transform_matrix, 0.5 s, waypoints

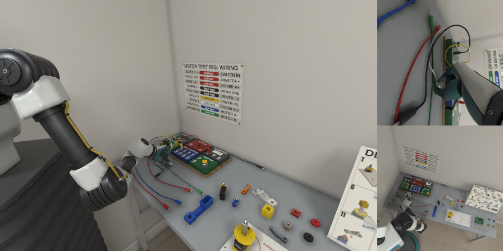R 352 -453 15, -4 -57 -82, 100 -6 0, 0, tips 15 36 124, 16 58 125, 7 45 65, -10 42 58, -22 41 52. Base. Camera -459 -511 580, 91 -7 -41, -11 -99 -7
matrix: 0.050 0.998 -0.039 0.352 0.820 -0.063 -0.568 -0.453 -0.570 -0.004 -0.822 0.015; gripper: 0.000; thumb: 0.015 0.036 0.124; index: 0.016 0.058 0.125; middle: 0.007 0.045 0.065; ring: -0.010 0.042 0.058; little: -0.022 0.041 0.052
base: 0.000 0.000 0.000

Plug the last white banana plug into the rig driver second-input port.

matrix: 0.279 0.960 0.002 0.352 0.829 -0.240 -0.506 -0.454 -0.485 0.143 -0.863 0.068; thumb: 0.015 0.041 0.123; index: 0.016 0.054 0.124; middle: 0.007 0.045 0.066; ring: -0.010 0.042 0.057
